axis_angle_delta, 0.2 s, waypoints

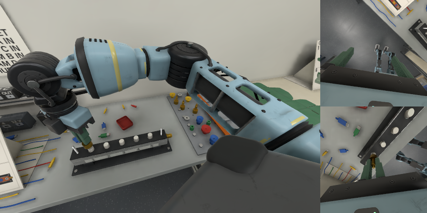R 509 -22 126, -1 0 -100, -89 -46 1, 11. L 399 290 291, 0 0 -100, 0 -100 0, 110. Base. Head -40 40. Camera 190 -55 441, 59 -49 -64, -64 -77 0

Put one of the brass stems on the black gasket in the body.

right position: 0.0 -0.1 -0.2; rotation: -0.30 -0.37 -0.88 0.1; gripper: 0.6
left position: 0.0 -0.1 0.0
base: 0.0 0.0 0.0
